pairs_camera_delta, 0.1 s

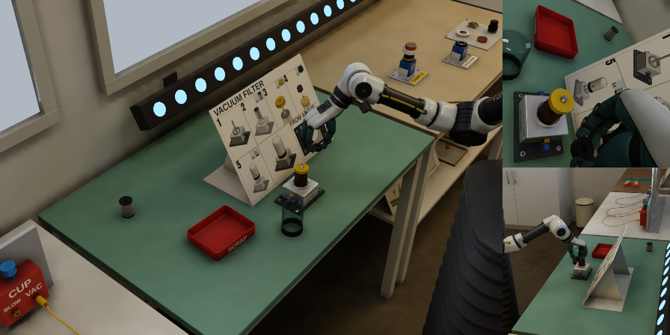R 189 -61 1718, 0 78 62, -97 16 -20, 19, tips 14 30 124, 22 65 125, 4 64 125, -13 58 122, -28 61 109. Base. Camera 1161, 0 -78 -62

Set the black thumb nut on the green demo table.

position x=+15 y=+3 z=+23 rotation rx=+0.0 ry=+16.1 rz=+12.7 grip=-15 thumb thumb_x=+1 thumb_y=+15 thumb_z=-4 index index_x=-1 index_y=-10 index_z=-3 middle middle_x=+0 middle_y=-6 middle_z=-2 ring ring_x=+0 ring_y=+0 ring_z=+0 little little_x=+0 little_y=+0 little_z=+0 | base forward=+0 left=+0 turn_left=+0.0
